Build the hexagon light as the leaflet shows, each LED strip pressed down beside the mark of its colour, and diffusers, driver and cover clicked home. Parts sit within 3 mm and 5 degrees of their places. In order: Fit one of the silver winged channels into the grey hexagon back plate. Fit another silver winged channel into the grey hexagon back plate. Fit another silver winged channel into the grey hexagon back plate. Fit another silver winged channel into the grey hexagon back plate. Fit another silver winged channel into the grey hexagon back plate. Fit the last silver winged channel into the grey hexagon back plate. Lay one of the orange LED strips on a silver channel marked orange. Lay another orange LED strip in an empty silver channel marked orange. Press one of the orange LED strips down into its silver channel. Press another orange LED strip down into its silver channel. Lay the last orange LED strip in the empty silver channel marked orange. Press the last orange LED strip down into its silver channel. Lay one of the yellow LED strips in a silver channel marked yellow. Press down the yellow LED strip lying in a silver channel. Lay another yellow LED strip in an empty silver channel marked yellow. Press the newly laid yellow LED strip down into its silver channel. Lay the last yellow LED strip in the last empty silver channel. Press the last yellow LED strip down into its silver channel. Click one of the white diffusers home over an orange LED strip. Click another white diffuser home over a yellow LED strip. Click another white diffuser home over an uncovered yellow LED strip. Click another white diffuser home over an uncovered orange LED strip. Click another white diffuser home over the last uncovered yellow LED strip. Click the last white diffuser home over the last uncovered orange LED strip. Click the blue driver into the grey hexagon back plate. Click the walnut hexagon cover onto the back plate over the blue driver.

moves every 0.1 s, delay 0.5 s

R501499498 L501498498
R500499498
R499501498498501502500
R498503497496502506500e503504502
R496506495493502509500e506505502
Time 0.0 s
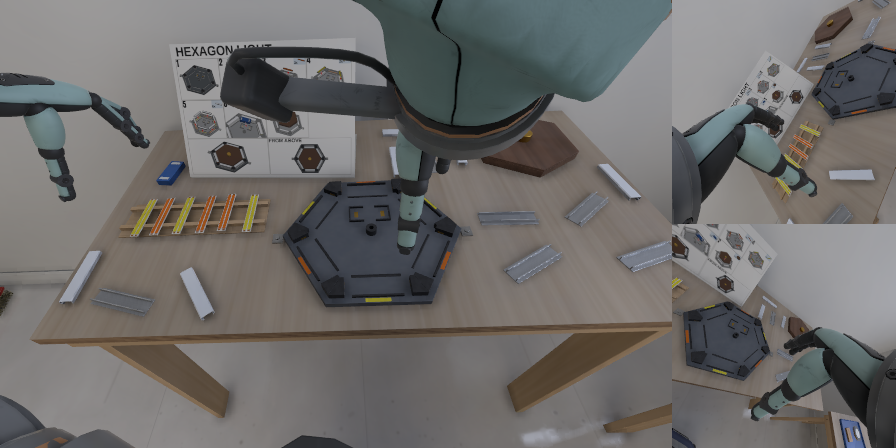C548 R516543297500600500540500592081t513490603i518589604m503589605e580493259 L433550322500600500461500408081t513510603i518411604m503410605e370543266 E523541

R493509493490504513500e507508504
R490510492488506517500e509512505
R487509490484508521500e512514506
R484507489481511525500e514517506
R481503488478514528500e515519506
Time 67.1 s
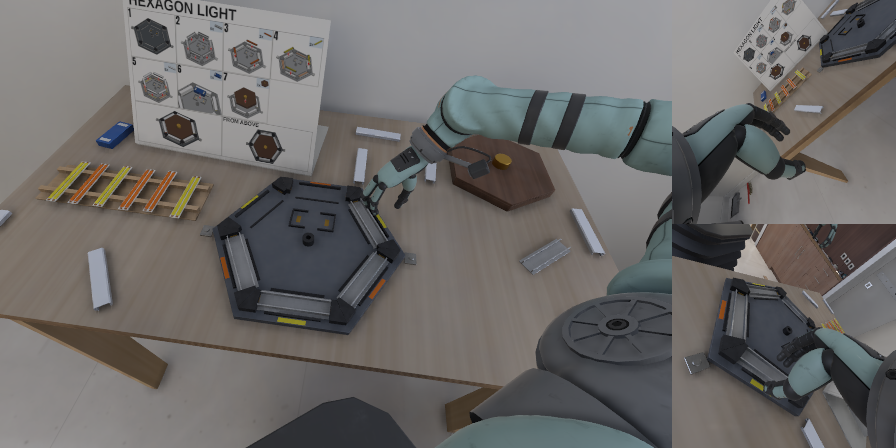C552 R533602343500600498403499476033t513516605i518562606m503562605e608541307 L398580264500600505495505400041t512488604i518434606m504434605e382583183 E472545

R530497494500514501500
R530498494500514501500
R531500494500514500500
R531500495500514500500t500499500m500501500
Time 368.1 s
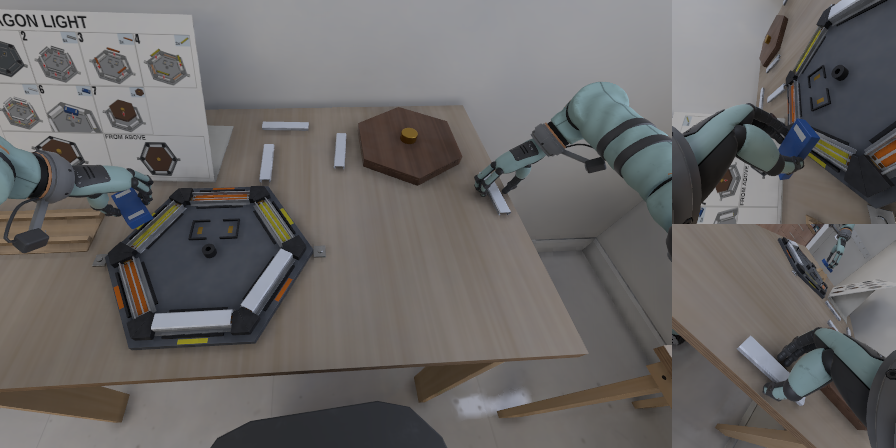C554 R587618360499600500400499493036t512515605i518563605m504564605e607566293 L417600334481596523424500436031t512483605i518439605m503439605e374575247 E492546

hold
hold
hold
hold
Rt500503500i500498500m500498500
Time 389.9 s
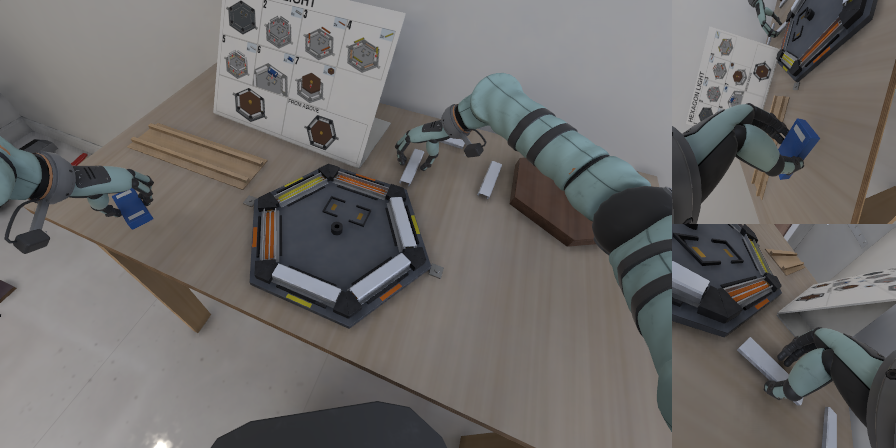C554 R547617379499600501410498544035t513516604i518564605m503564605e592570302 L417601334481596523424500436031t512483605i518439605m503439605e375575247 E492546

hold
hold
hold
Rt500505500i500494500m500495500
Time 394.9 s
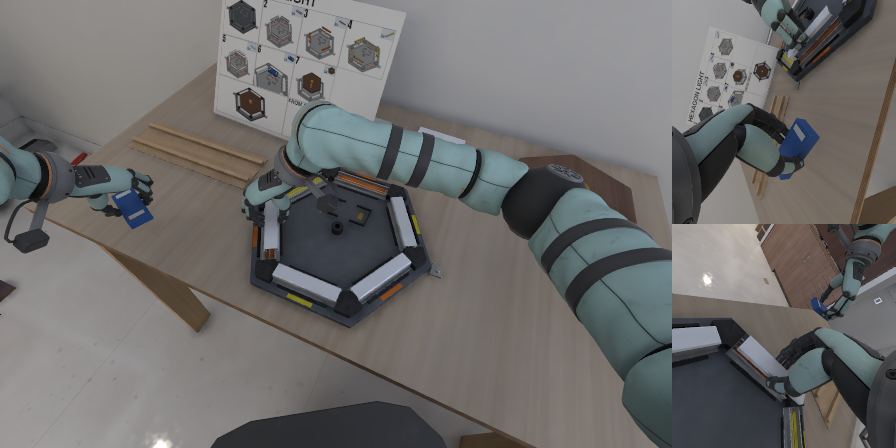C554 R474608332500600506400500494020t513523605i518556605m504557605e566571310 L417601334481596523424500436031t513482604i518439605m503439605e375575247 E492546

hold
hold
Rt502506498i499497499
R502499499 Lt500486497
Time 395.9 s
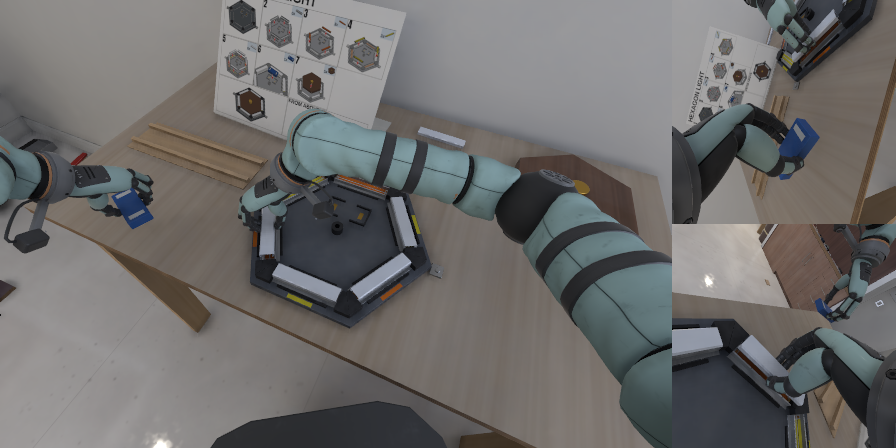C554 R473610331499600506400500493020t514523604i518556605m504556605e565572310 L417601334481596523424500436031t513482604i518439605m503439605e375575247 E492546

R501500500501498500500
R501500499t499506499i500496499
R501501499
R501501498
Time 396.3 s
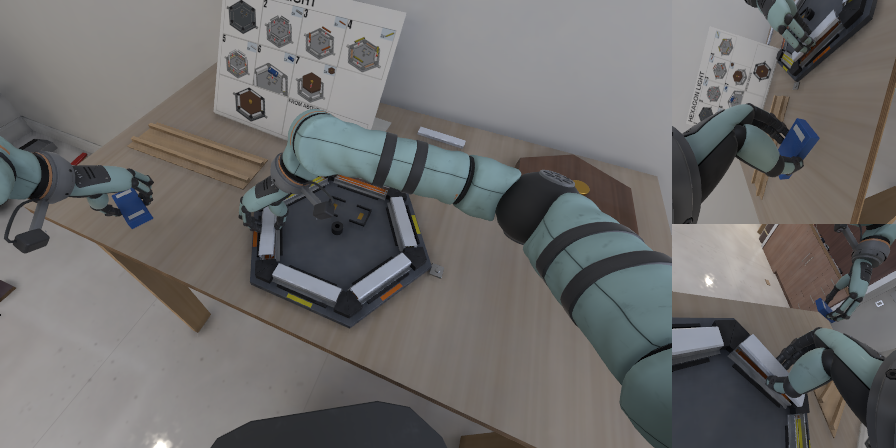C554 R473610331499600507400500492020t514523604i517556605m504556605e565572310 L417601334481596523424500436031t512482604i518439605m503438605e375575247 E492546

hold
hold
R502498498
R502499498499500500500
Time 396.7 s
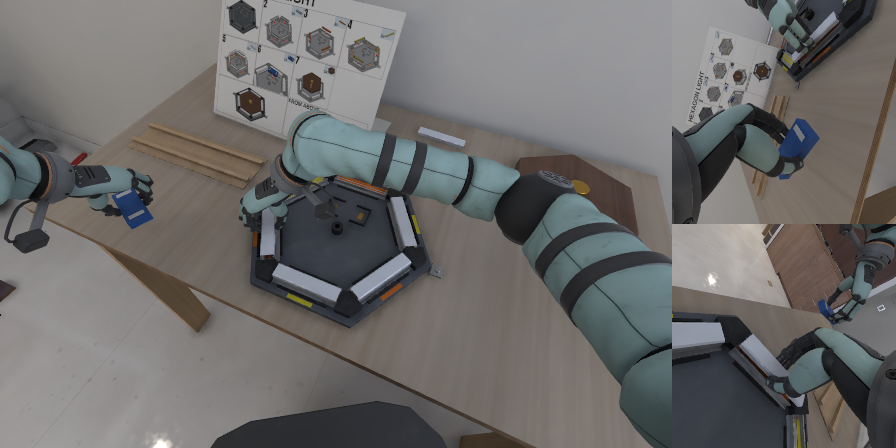C554 R473611332499600508401500490020t514523604i517556605m504556605e565573310 L417601334481596523424500436031t512482604i518439605m503438605e375575247 E492546

R501500500
R501500500498500500500
R501500499498500500500
R501500500498500500500
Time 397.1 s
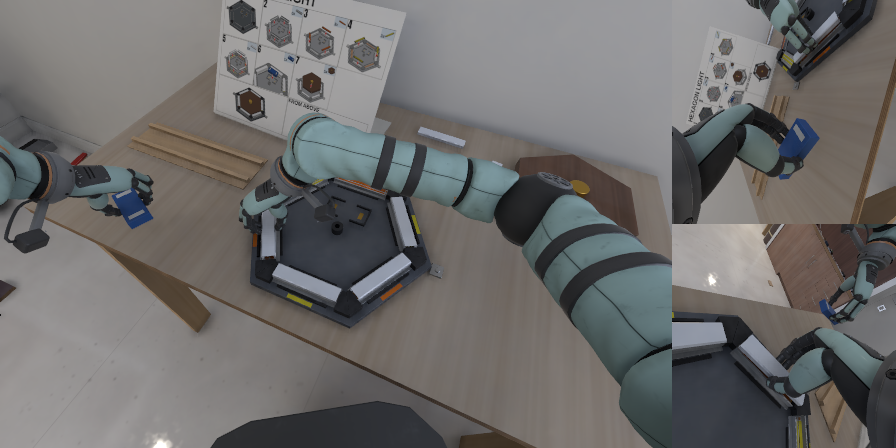C554 R473612331499600508401500490020t513523604i518556605m504556605e565573310 L417601334481596523424500436031t512482604i518439605m503438605e375575247 E492546

R501500500
R501499499499500500500
R501499499499500499500
R501500500499500500500
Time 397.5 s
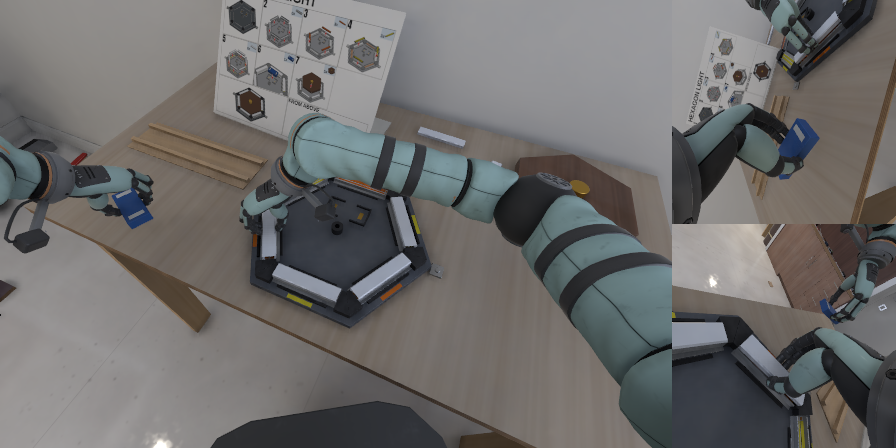C554 R473612331499600506401500490020t513523604i518556605m504556605e565573310 L417601334481596523424500436031t512482604i518439605m503438605e375575247 E492546

R501500499
R501500499500500500500
hold
hold
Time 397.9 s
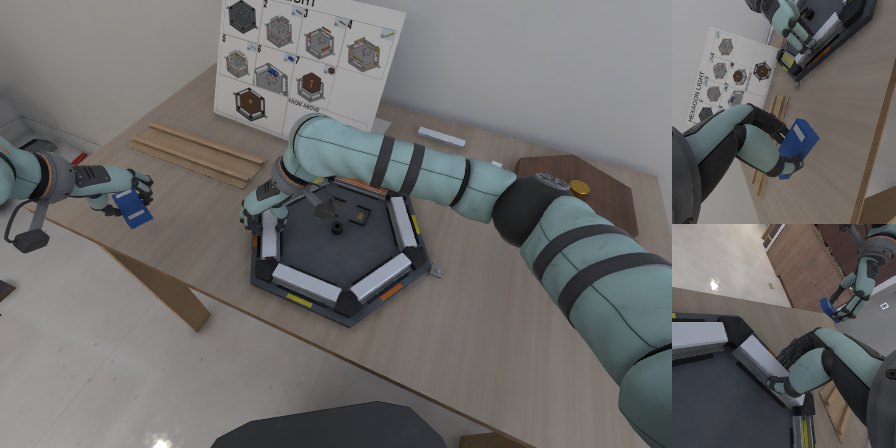C554 R473613331500600504401500490020t513523604i518556605m504556605e564573310 L417601334481596523424500436031t512482604i518439605m503438605e375575247 E492546

R501499499t500507498i500495499m499497498
R501500499t501513496i500492498m499495498
Rt501518494i500489497m500494497
R501500499
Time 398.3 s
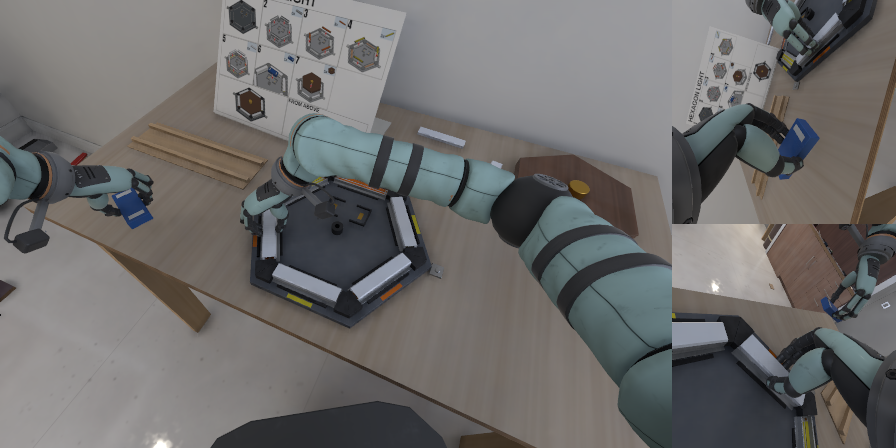C554 R473613331500600503401500490020t513523604i518556605m504556605e564574310 L417601334481596523424500436031t512482604i518439605m503438605e375575247 E492546

R501501500t501518494i499489497
R501501500m500494498
R501502499
hold
R501502500
hold
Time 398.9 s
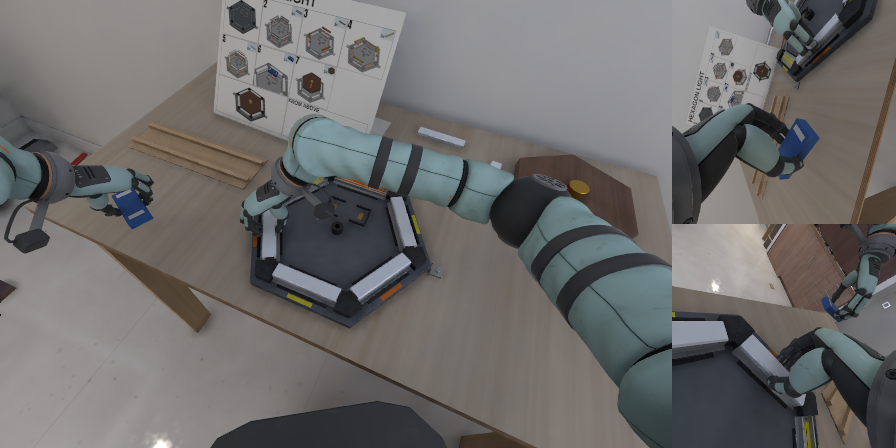C554 R473614332500600503401500490019t513524604i518555605m503556604e563574310 L417601334481596523424500436031t512482604i518439605m503438605e375575247 E492546

R501499500
hold
hold
R501499499
hold
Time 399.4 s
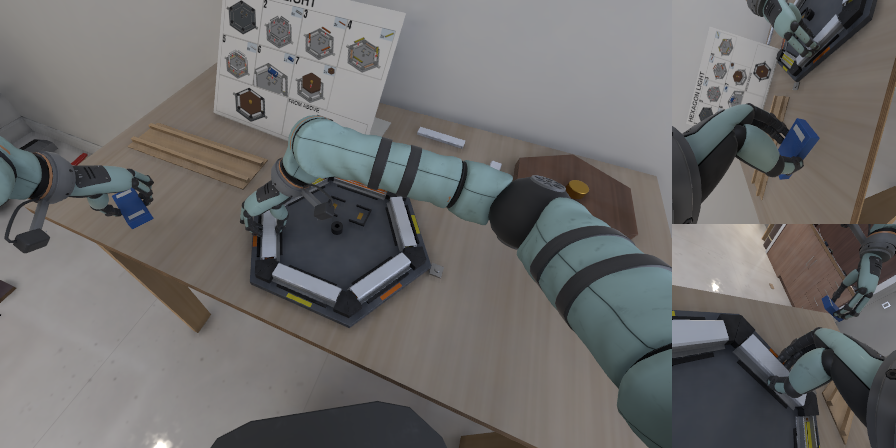C554 R473614332500600503401500489019t513524604i517555605m503556604e563574310 L417601334481596523424500436031t512482604i518439605m503438605e375575247 E492546

hold
Rt501517494
Rt500508498i500495499m500497499
Rt500499500i500501500m500501500
hold
Rt500499500i500502500m500502500
Rt500498500i500502500m500502500
Rt500497500i500503500m500503500
Rt500493500i500506500m500506500
hold
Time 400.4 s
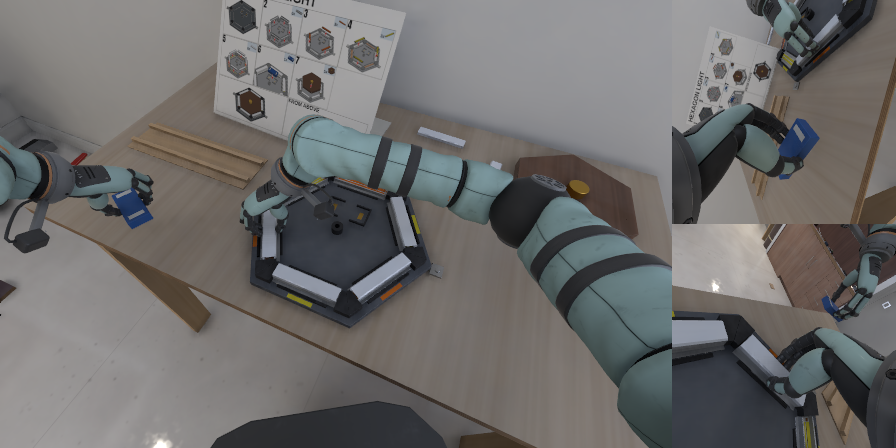C554 R473614332500600503401500489022t513522604i517557605m503557605e563574310 L417601334481596523424500436031t512482604i518439605m503438605e375575247 E492546

hold
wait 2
R501497499
hold
hold
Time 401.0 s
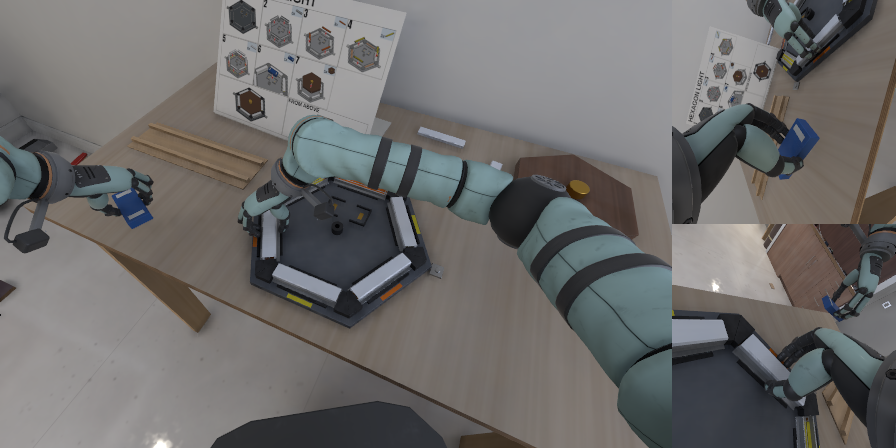C554 R473614332500600503401500490033t513517604i517562605m503563605e563574309 L417601334481596523424500436031t512482604i518439605m503438605e375575247 E492546

R502498499
R502495499
R503490500
R508485502500501500500
R514481504500502500500
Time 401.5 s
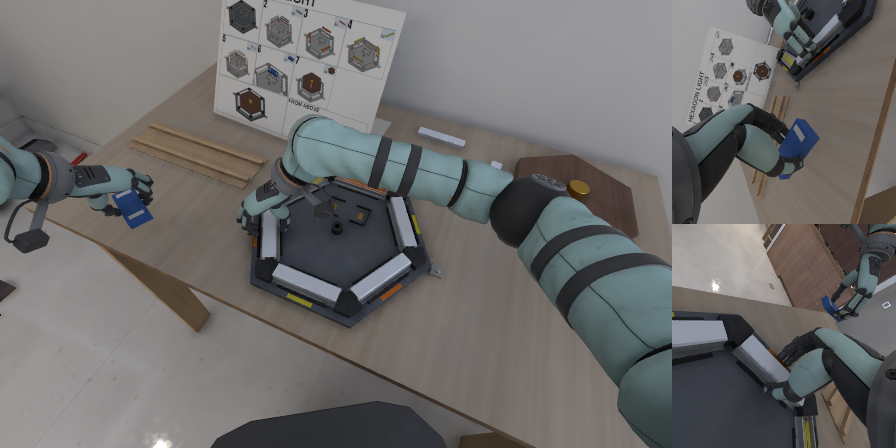C554 R473614332500600503401500490036t513515604i517564605m503564605e563574310 L417601334481596523424500436031t512482604i518439605m503438605e375575247 E492546

R524479507500504500500
R534481510500505500500
R539485512499506500500
R541489513499506500500t500499500i500501500m501501500
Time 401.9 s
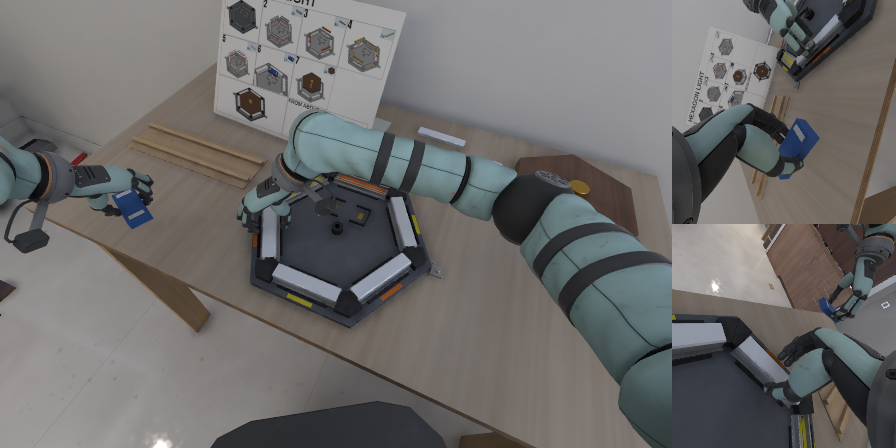C554 R474611332500600503401500490036t513515604i517564605m503564605e564573310 L417601334481596523424500436031t512482604i518439605m503438605e375575247 E492546

R541491512499506500500
R541493512499507500500
R541494513500507500500
R541496513500506500500
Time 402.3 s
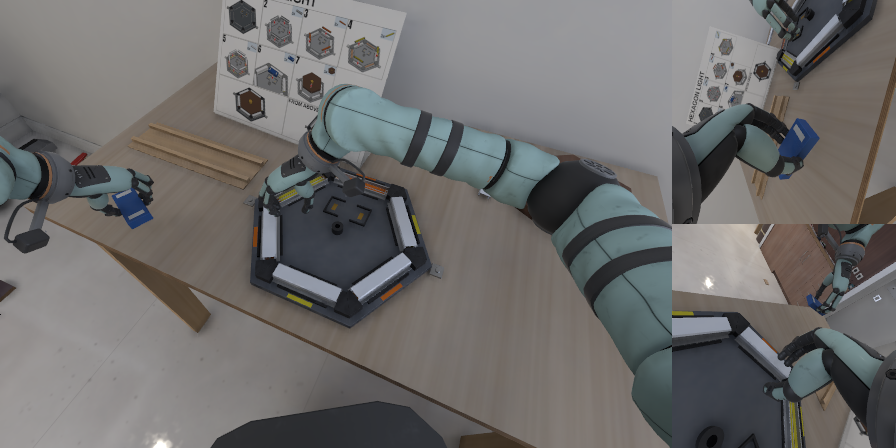C554 R485603336500600503400500496036t513515604i517564605m503564605e573568310 L417601334481596523423500436031t512482604i518439605m503438605e375575247 E492546

R541497513500506500500
R540499512499507500500
R540500512499507500500
R540500513500506500500t500499500
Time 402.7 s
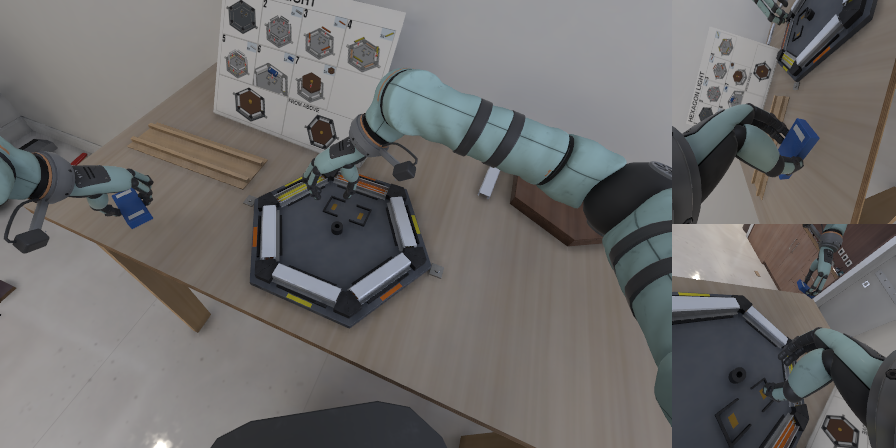C554 R503600342500600502400500507038t513514604i517565605m504565605e588565306 L417601334481596523423500436031t512482604i518439605m503438605e375575247 E492546

R540500513500506500500 Lt502487497m501505498
R541499514500507499500
R541500514500507499500
R541501515500507500500i500501500m500501500
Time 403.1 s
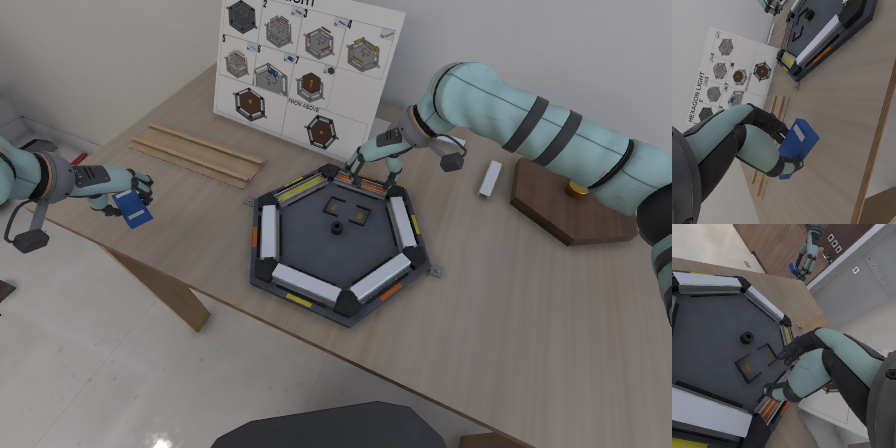C554 R521599348499600501401499517038t513514604i517565605m504565605e599563300 L417601334481596523423500436031t512482604i518439605m503438605e375575247 E492546

R541502514500507500500
R541502513500507500500
R541503512500506500500
R541504511500506500500
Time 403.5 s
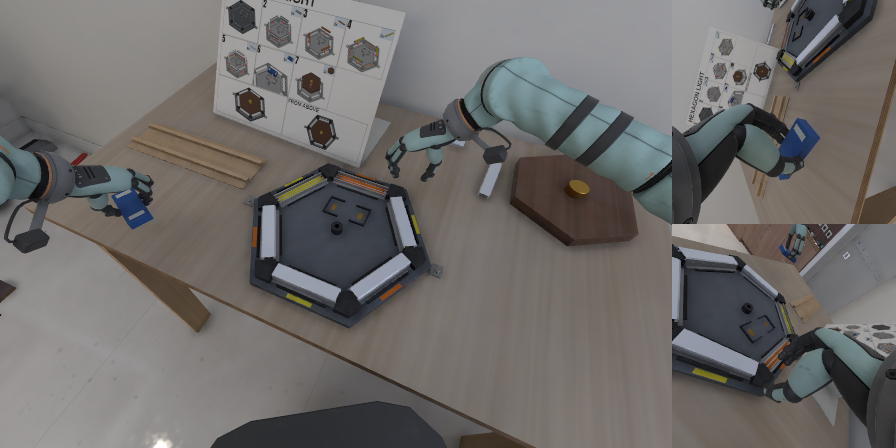C554 R540600354500600501404499527039t513513604i517565605m504565605e608561294 L417601334481596523423500436031t513483604i518439605m504439605e375575247 E492546

R540505511500507499500
R539506512500507499500
R536509511500506500500
R531511510500505500500
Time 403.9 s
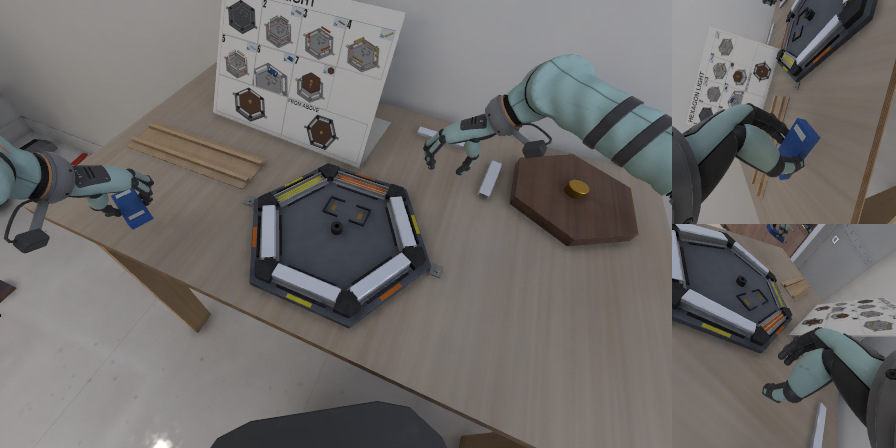C554 R558601360499600501407499537040t513513604i517565605m504566605e613560289 L417601334481596523423500436031t513483604i518439605m504439605e375575247 E492546

R525512509500505499500
R519513506500504499500t500499500i500501500
R513512503
R508510502
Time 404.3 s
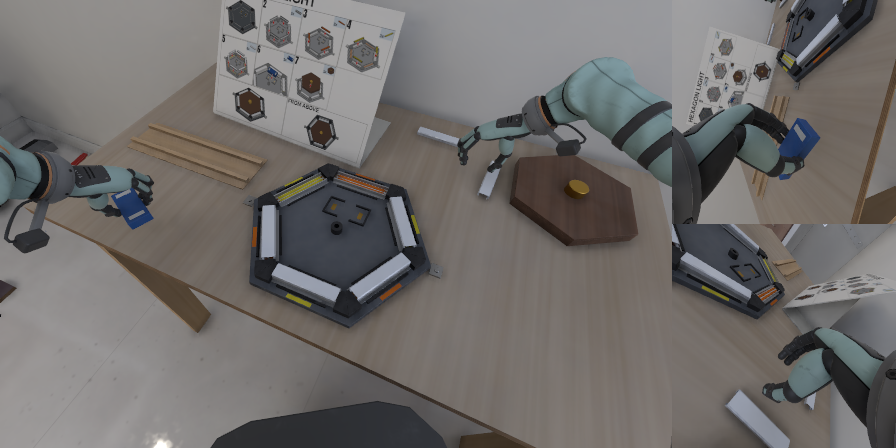C554 R576605366499600500411499546040t513513604i517565605m504566605e615561287 L417601334481596523423500436031t513483604i518439605m504439605e374575247 E492546

R503508500501501500500
R501506499
R501503499
R500500499
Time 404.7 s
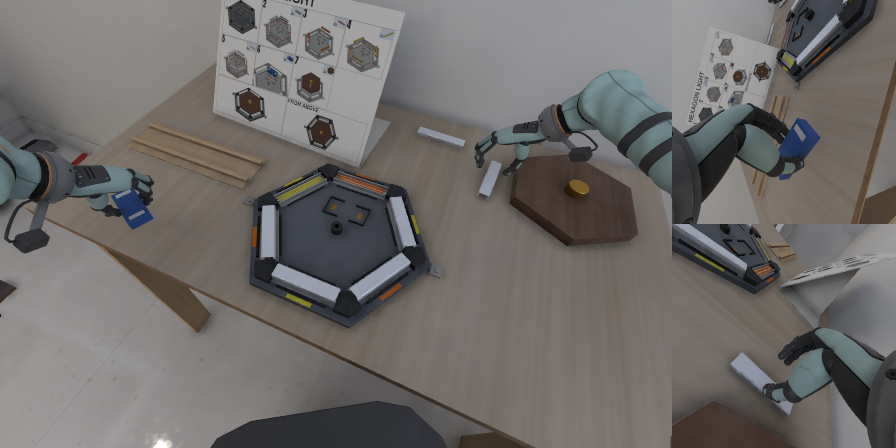C554 R586611370499600500414499551040t513513604i517566605m504566605e613563288 L417601334481596523424500436031t513483604i518439605m504439605e374575247 E492546

hold
hold
hold
hold
